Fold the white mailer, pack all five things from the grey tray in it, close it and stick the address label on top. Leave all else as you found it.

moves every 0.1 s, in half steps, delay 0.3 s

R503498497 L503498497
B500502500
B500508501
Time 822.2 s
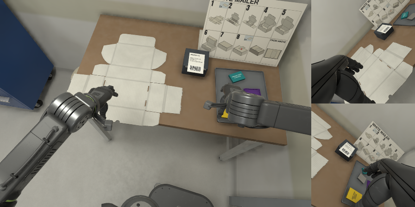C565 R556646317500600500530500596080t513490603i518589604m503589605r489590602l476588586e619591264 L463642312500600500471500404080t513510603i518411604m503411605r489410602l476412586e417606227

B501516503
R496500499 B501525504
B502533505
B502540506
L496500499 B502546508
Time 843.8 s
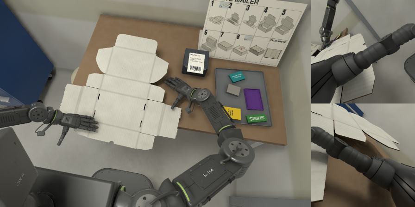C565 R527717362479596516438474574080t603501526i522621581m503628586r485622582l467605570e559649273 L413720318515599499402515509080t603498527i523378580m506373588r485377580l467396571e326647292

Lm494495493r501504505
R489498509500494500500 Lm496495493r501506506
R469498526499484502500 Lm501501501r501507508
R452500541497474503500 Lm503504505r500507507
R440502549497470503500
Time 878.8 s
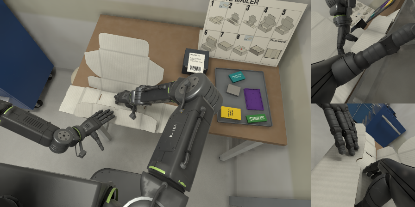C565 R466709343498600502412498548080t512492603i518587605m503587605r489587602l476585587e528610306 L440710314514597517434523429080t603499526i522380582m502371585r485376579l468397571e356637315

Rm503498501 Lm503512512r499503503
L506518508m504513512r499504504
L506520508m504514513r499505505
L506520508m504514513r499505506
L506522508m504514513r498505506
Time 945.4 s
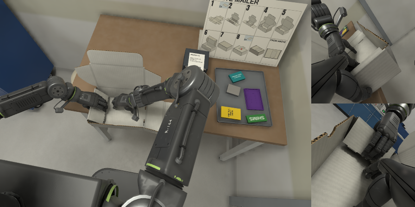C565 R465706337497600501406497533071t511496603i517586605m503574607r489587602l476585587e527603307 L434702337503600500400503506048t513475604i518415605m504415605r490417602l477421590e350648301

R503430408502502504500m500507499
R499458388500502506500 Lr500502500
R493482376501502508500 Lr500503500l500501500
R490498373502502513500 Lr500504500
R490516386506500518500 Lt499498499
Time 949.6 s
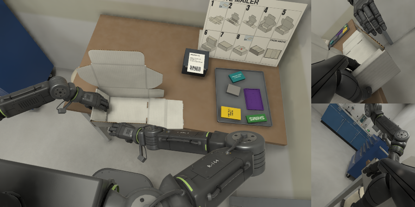C565 R465701303471595511411469533080t513493604i517586605m503586605r489587602l477583588e558627273 L435703336504600501400504504037t513473603i518424606m504422605r490425602l477423591e349649300

Lt501489497i500507500m500503500r500503500l500501500
L498504499t501489497i500508500m500504500r500504500
L498504499t501489496i500509500l500501500
Lt501487496i500510500m500504500r500505500
Lt501486495
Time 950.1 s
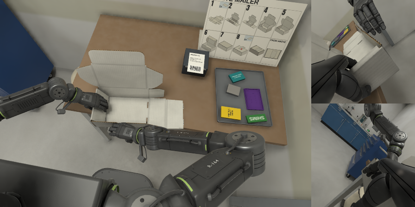C565 R465701303471595511411469533080t513493604i517586605m503586605r489587602l477583588e558627273 L435704336506600500400506504032t513470603i518426606m504424605r490427602l477425591e349649299

Li499511500m500504499
Lt502485494m500505499r500505500l499501500
Lt502484494i500512500
Lt502483493i500513499r500505500
R500498497t500497499i500503499m500503500r500503500l499505498 Lt502482493m500505500
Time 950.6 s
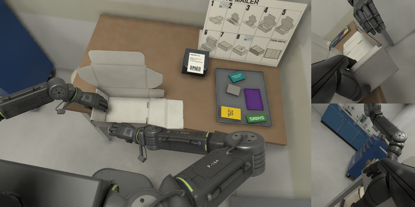C565 R465701303471595511411469533080t513493604i517586605m503586605r489587602l477583588e558627273 L434704336506600500400506504030t513469603i517427606m504426605r489427602l477426591e349649299

R499494486t500492496i500508496m500508497r500508497l500507496 Lt502481492i499514499r500505500
R502484473498500499500t500487494i500512494m500513494r500513494l500510493 Lt502480491m500506499
R518452476495496488500t500484491i500515491m500513492r500515491l499515488 Lt502479490i500515499r500506500l500501500
R539422486491494477500t497484489i500516489m500516489r500513491l497515486 Lt503478490i500516499m500507499
R558418503491494471500t499489491i501514489 Lt503477489i500517498
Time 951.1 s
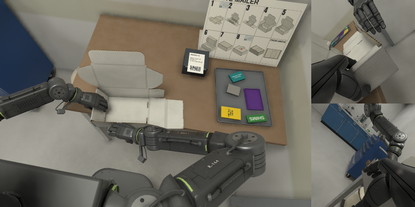C565 R465700301471595511411470534080t513485601i517591603m503594602r489595599l477590584e559627272 L434704336506600500400506504029t513469603i517427606m504427605r489428602l477427591e349649299

R569432515491494474500t501495494m500507494r500507494
R573450523491496477500i500505495l500502497e492364522 Lt503475488i499517498m500507499r501506500
R568464532493496484500i500502498m500501499e493406505
R560476538495498488500e501438493 Lt503474486i500518498m500508499r500507499
R553482543497500492500e502468489 Lt504473486i500519498
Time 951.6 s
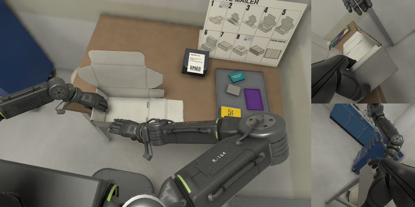C565 R476686301486599505406485531080t513469589i518609591m503610591r489610588l474605570e560601278 L434704336506600500400506504028t513468603i518428605m504427605r489429602l477428591e349649299

R555484553498500493500e516494472
R569482567e531536445 Lt504472484i499520497m500508499
R582478576498498496500e536558436 Le502498504
R597478578498496496500e530554447
R606480573497496495500
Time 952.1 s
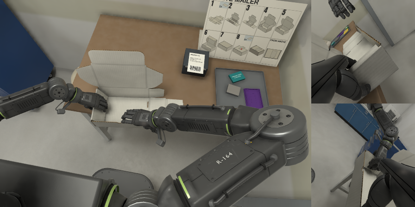C565 R488683311494600502405493531080t513469589i518610590m503610591r489611587l475604572e563595273 L434704336506600500400506504027t513468603i517428605m503428605r489429602l477428591e349649299

R611484567500498494500 Lt503473485r501507499
R613486562500498494500
R615490559500498494500
R614492564500498494500
R605492574500498494500e484504537
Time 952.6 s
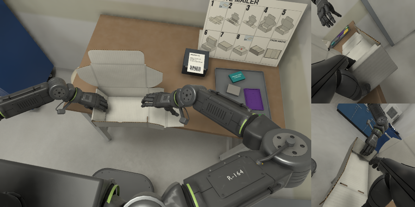C565 R510679327497600501404497529080t513469589i518610590m503610591r489611587l475604572e567603265 L434704336506600500400506504026t513467602i517428605m503428605r490429602l477428591e348648300

R589494590500496494500e471506562
R563496607e453512594
R539498620500494497500e434522607
R521498629500494497500e413534623 Lt503474486
R497498616503492497500e405530616
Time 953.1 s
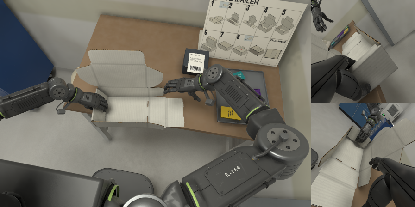C565 R531677343499600500404499527080t513469589i518610590m503610591r489611587l475604572e563605273 L434704336506600500400506504026t513467602i517428605m503428605r490429602l477428591e349648300

R461498580503492497500e427522582
R432498539503492497500e458506543
R426498500e492492512
R440498480
R464498480
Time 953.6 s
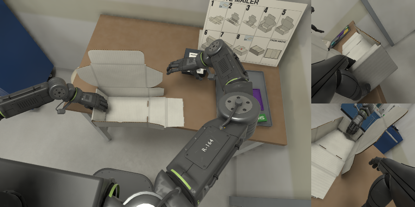C565 R529677364499600500402499521080t513469589i518610590m503610591r489611587l475604572e548610292 L434704336506600500400506504026t514467602i517428605m503428605r490429602l477428591e348648300

hold
Lt502474487
hold
hold
R497500485 L501502496t501477489i501518498r500506500
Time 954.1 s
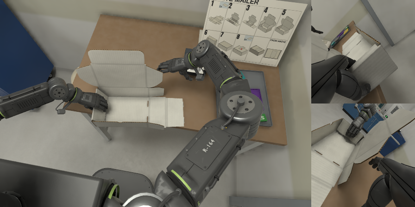C565 R521677361500600500402500520080t513469589i518610590m503610591r489611587l475604572e550608290 L434704336506600500400506504026t513467603i517428605m503428605r490429602l477428591e348648300

R497500473 L502500494500498500500t500485493i501513499m501505499r500505500
R496498462 L501498493t499491497i501509500m501503500r500504500
R498496459 L501498493500498500500t499493498i500506500m500501500
R499494462 Lt500495498i500504500m500500499r500503500
R499496465 L498500496t501495498i500503500m500499500
R496498470 Lt501496499i500502500r500502500
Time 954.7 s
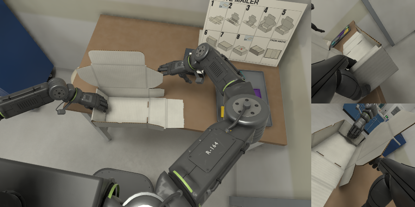C565 R521677357500600500402500520080t513469589i518610590m503610591r489611587l475604572e554607286 L435704335506600500400506503029t512470603i518429606m504428605r489429602l477428591e348648299

R497500473
R497500473 Lt501496499i500502500m500501500r500502500l500501500
R497498476 Li500501500
R498498496 Lt502497499r500502500
R500498521e482502527 L497502500
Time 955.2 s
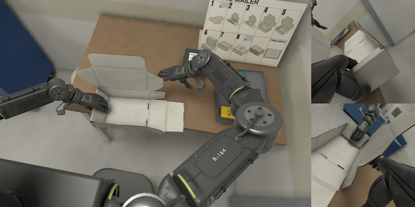C565 R520677351500600500402500520080t513469589i518610590m503610591r489611587l475604572e557605281 L435704335506600500400506503031t512470604i518428606m504426605r489428602l477428591e348648299

R503500558e459508554 L497504503
R504498578 L498506506500502500500r500502500
R502498565
R500498537 Li499501500
R500498513 Lt500498500
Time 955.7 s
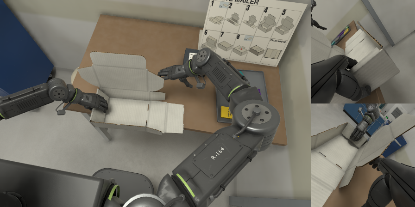C565 R521677357500600500402500520080t513469589i518610590m503610591r489611587l475604572e553606287 L435704335506600500400506503031t513471603i518428605m504427605r490428602l477429591e348649299

hold
Lm499500500
hold
hold
hold
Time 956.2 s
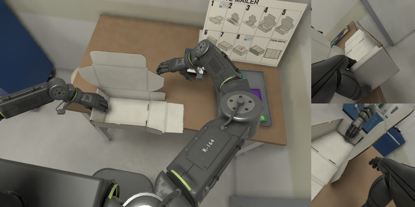C565 R521677362500600500402500520080t513469589i518610590m503610591r489611587l475604572e550608291 L435704336506600500400506504031t513471604i517428605m503426605r490428602l477429591e348649299

R497498497 Lm501500500
hold
hold
Lm500501500
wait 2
R498500459500504500500 L500500500500504503500t501488496i500507500m500503500r500503500
R496500425500510500500 L500500500500506506500t503476489i500514499m500507500r500505500
R496500412 L502500501500506506500t504468481i500520497m500510498r500507499
R494498427e540480447 L504500498500504506500t504471483i500520497m500510499r500507499
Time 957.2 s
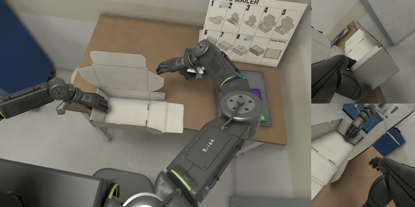C565 R521677361500600500402500521080t513469589i518610590m503610591r489611587l475604572e551607290 L434704336506600500400506504029t513470604i517428605m504427605r490428602l477429591e348649300

R496498449e523488467 L503502500t503472484i499521496m500511498r500508499l500502500
R495498466 L500504500i499521496
L498506499t504471483m500511498l500503500
L498506499m500510498
L496508499500498500500
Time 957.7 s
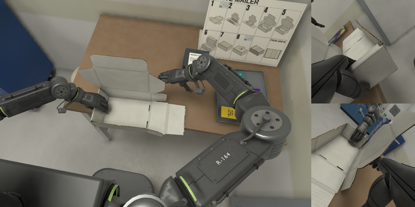C565 R520677347500600500403500525080t513469589i517610590m503610591r489611587l475604572e560604278 L435705336503600500400503508021t513465602i517432605m504430605r490430601l477430591e350649301

L494508500498498499500
L494508500500498497500
L494508500
Ri502500499
L494506500
